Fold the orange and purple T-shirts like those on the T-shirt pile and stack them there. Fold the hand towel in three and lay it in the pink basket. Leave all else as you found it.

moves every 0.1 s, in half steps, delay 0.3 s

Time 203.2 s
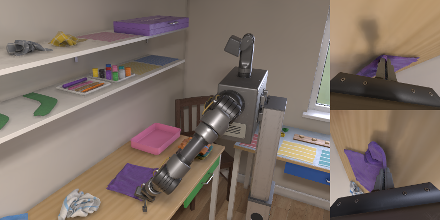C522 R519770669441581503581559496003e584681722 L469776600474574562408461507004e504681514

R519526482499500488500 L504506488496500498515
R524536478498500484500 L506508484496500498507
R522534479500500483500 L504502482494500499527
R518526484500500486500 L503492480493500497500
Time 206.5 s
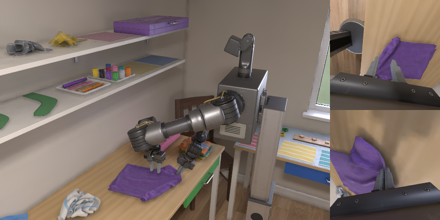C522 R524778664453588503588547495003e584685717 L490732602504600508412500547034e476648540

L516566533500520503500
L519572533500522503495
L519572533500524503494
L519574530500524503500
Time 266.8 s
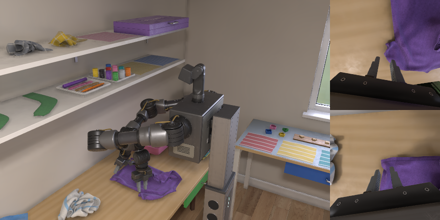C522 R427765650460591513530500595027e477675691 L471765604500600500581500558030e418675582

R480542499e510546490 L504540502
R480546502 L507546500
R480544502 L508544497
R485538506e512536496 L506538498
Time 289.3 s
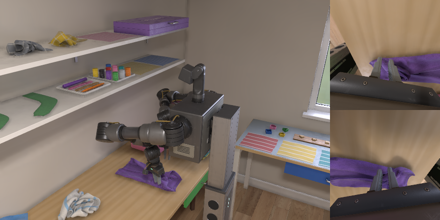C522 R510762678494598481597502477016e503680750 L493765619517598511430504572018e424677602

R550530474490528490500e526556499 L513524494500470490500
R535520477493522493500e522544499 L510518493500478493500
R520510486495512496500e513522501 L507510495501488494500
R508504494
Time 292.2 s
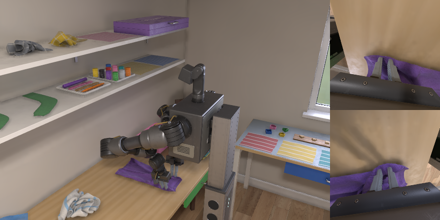C522 R518779658496596472587490451016e504703737 L503779628522596517413511549016e429696600

R499504498
R499504498 L501504502
R500504500 L501504502
R500504500 L503504500
R502504499
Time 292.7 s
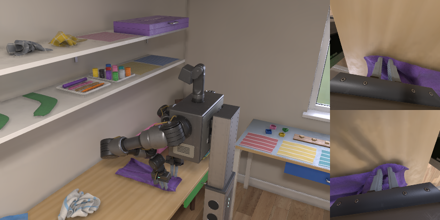C522 R518780658496596472587489451016e505703737 L503780628522596517413511549016e429696600

R500504497 L500504500
hold
hold
hold
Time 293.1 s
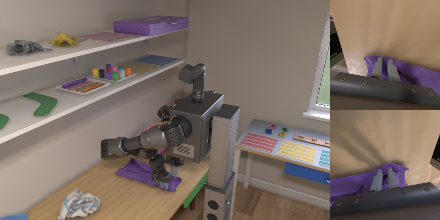C522 R518780658496596472587490451016e505704737 L504780628522596517413511549016e429697599

R499480506 L497482502501500502500
R498458511501500502505 L492464503
R490444524503500505500 L485454506504500502500
R481440538505500507500 L479460508504500502500
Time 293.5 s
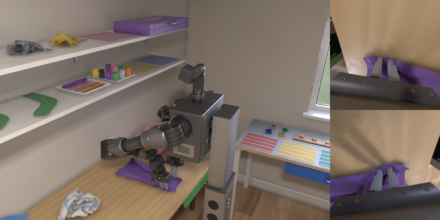C522 R518779658496596472587489451016e505703737 L503779628521596518413510549016e429696600

R467440553504500509500 L475470513505500504500
R458446562505500511500 L474480516507500503500
R453458565506500508500 L477490519507500503500
R449466563506500505504 L478498518506500501500
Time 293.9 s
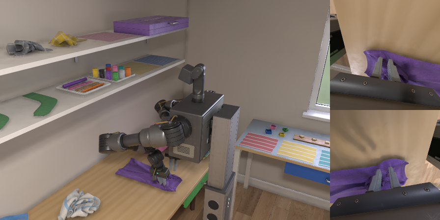C522 R514767665492596475587495451021e500690741 L499771630520596520413507549016e426688602

R441476562505500504500 L483508517506500501500
R434484559503500505500 L490514517507498503500
R432490560503500505500e544468548 L492516516507498503500
R436494558502500503503e535470536 L492514516507500503500
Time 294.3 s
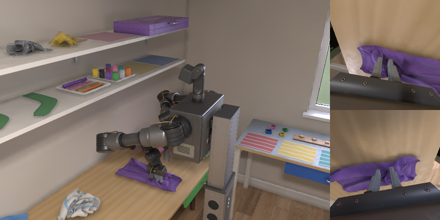C522 R504760679487597479587501451025e506678753 L495771634519595525413504549016e425687597

R443494548502500503500e527476527 L492512513506500501500
R456496534e518488514 L493510507
R476498517 L496504505503500500500
R491500509
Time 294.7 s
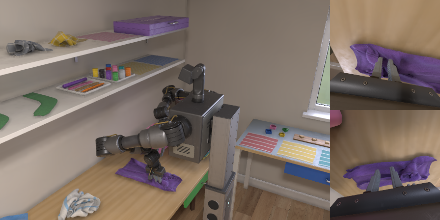C522 R491758690485597480587504451028e514673761 L493774637517594529413501549016e425691593

R500498503501500502500
hold
R500500497
R492502503502500499497 L502500503
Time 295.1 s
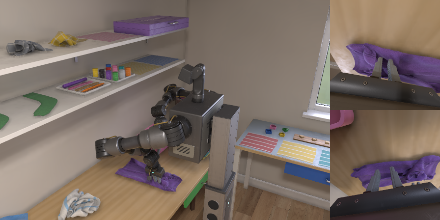C522 R487758693484597481587505451028e515672762 L493774637517594530413500549016e425692592

R479502512 L505502511
R463504527503500500490 L509506523
R449506539504502502494 L514508534
R440510543504502502496 L518508539502500499500
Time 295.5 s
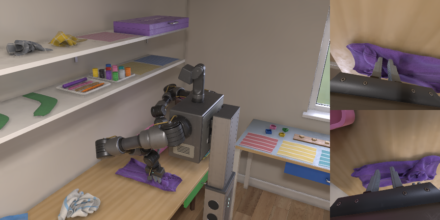C522 R486758693484597482587505451025e514672762 L493774638517594530413500549016e425692593

R435512544504500502500 L519506538503500498500e514508530
R435516539504500502492 L518504536505500497500e512508524
R434518532504500502500 L517502537506500498500
R439526528504500502500 L518500539506500498500
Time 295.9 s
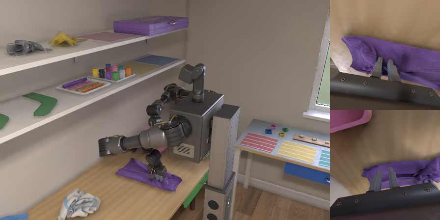C522 R474760702483597484587507451014e515671762 L497776646518594531413501549016e428694600

R444534528502500503500 L519496540505500497500
R450542523e486520483 L519494540505500497500
R454546515e483524480 L516490533
R461542503501500502500e477522475 L510478525500500500506
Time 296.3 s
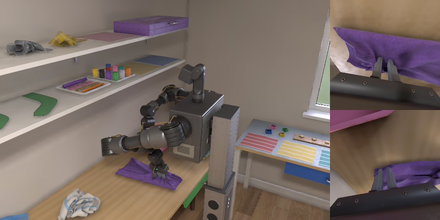C522 R461765708482597486587509451011e512674759 L500776653520592534413500549016e431695604

R469538488 L500464517497500502500
R476526480 L485456510495500503500
R484516477 L468458500493500505500
R487508478 L454462494495500506508
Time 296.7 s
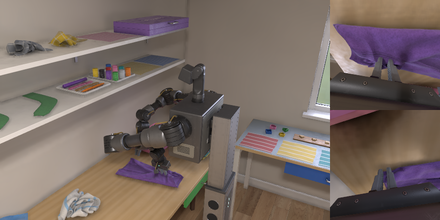C522 R453774709482597486587509452011e507678754 L502772659520592534413500549016e432692611

R488504479 L440468491496500508500
R489502481 L434472490496500508511e475444479
R492502481 L430476491493500507500
R492502481501500502497 L431478493493500507503
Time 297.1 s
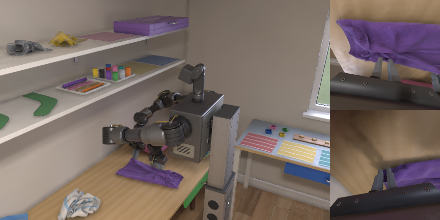C522 R450776705482597486587510452011e504681750 L494764659516594531413498549024e429681612

R491502484 L428480495496500508500
R490500485 L426484499496500508500
R491500484500500500504 L426490503496500505500
R492500481 L426494506496498505500
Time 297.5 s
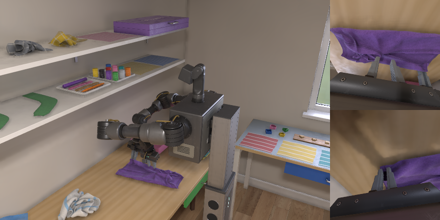C522 R448777701481597487587511451006e502682747 L477759657510596527413495549030e424671606

R493500483 L425498509496498505500
R492498486 L425502512498500504503e490482475
R494500487 L422504511498500504500
R494498487 L424506510496500505504
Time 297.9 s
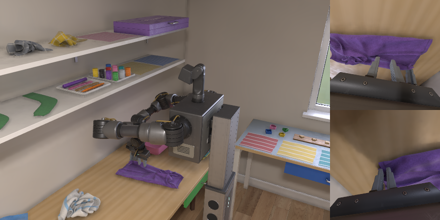C522 R446777698481597487587511452009e500682745 L464758658507597525413494549030e421667599

R494496487 L428508512496500505500
R495490493500500500509 L430512515498500504500
R497482500502500499500 L435518519498498504500
R499472506503500498519 L437526522499498506500
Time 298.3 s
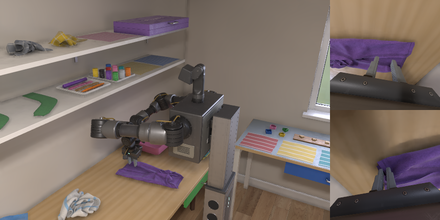C522 R444776695481597487587511451009e498682742 L447759661504597522413492549034e420665596

R500466510 L442534522499500506500
R500466514503502498505 L448534520498500504500e508510521
R502472513 L460524519498500504500e509506526
R501482509502500499500 L472512515
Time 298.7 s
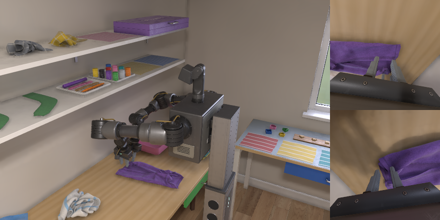C522 R444772696482598488587510452028e497679743 L435764665502598521413491549034e420668598

L487506506
hold
hold
hold
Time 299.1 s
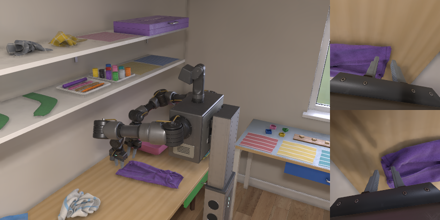C522 R444768698483598490587510451034e497676744 L429768668500598520413490549034e422669601

hold
R501508502499500498505 L500508503499500498505
R500518500 L498518504
R499530498498500497500 L498528504498500497500
R500536497498500497505e496518488 L496534505498500497500
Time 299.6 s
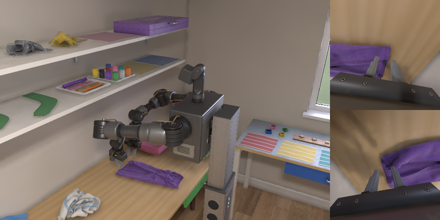C522 R444768698483598490587510451034e497676744 L429768668500598520413490549034e422669601

R499540496e494518485 L496536505498500497500
R499538496499500498500 L498536504
R499534496 L498530501
R500524500 L498524501500500500504
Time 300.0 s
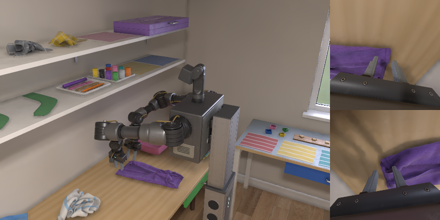C522 R444774698485598488587507451039e497680741 L428774669502598519413493549039e424674604

R500514500
L500504500
L500500500500500500497
hold
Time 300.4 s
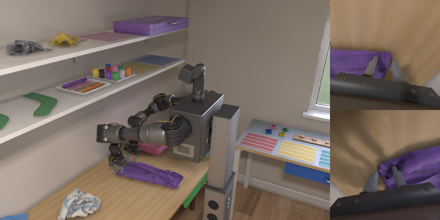C522 R444780697486598488587507451039e496683740 L428780669503598518413494549043e425677605

hold
hold
hold
L500500500
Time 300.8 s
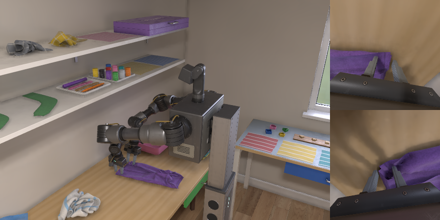C522 R444780697486598488587507451039e496683740 L428780669503598518413494549040e425677605

R500504500 L500504500
L500506500
R499504498 L501506502
L500506503
R499506498
R502506499500500500494 L502506499500500500493
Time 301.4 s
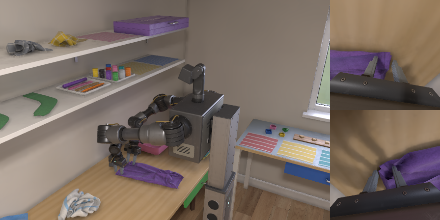C522 R444781697486598488587507451039e496683740 L428781669503598518413494549040e425678606

R503506498 L503506498
R505506497500500500490 L505506497501500502487
R505506497500500500490 L503506498
R503506498501500502490 L503506498500498500492
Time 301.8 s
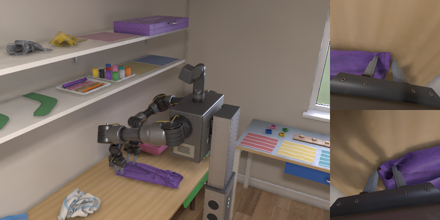C522 R444781697486598488587506451035e496684739 L429781669503598518413494549033e425678606

R503506498 L506506498
R503506498500500500493 L505506497500500500494
R506506498 L507506495
R504506499500500500496 L505506497500500500495
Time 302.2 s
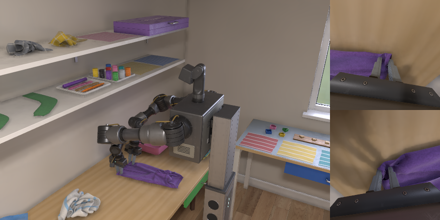C522 R445781696485598488587507451019e497684740 L429781669503598518413493548019e425678605

R505506497 L507508495500500500500
R505506497 L505508497500500500495
R506506498 L507506495
R506508498 L505508497
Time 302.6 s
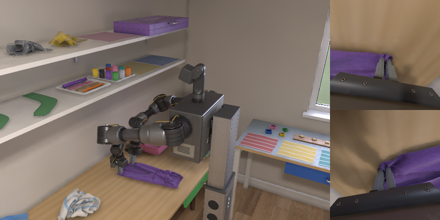C522 R446781696485598488587507451008e497684740 L430781668503598518413493549007e425679605

hold
hold
R503506500
hold
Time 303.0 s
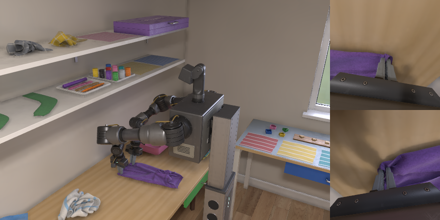C522 R447781695485598488587507451008e497684740 L431781668502598519413493549004e425679604

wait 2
R506496501502496499500 L508494497500496500500
R510484500502490499500 L515480494500490500500
R517468496500488500495 L521464492500488500500
R523458491500488500500 L527454490500488500500
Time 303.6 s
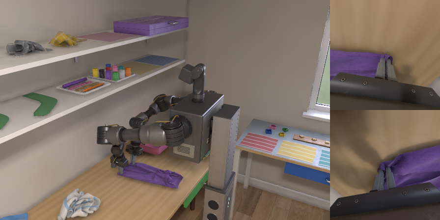C522 R448781695486598488588507452008e497684741 L432781668502598519412493548004e425678604

R531452488501492502500 L531450488500492500500
R531454488501496502500 L531454488
R531454488 L532458487501500502500
R531454488501500502500 L534458486
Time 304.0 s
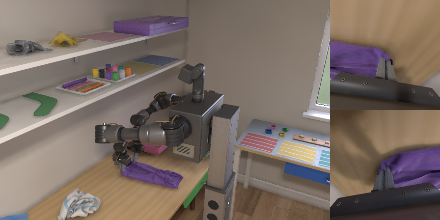C522 R452773694486598487591507459004e498679744 L437772666501598519409493541004e423674601

R534456488 L536458484501500502500e496470498
R535458487500500503500 L536458484500500503500e496466501
R534460486501498504500 L534458483501500504500e498466504
R535464487503498505500 L536460482502500506500e497470502
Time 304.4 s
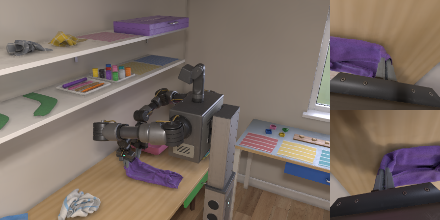C522 R459764691485598488591509459004e500674748 L443764663499598520409491541004e421669599

R532464487503500505500 L539460482
R533464484503500505500e494472499 L542462483501500504500
R534464483502500506500e494470495 L542464483502500506500
R536468482 L540466481502500506500
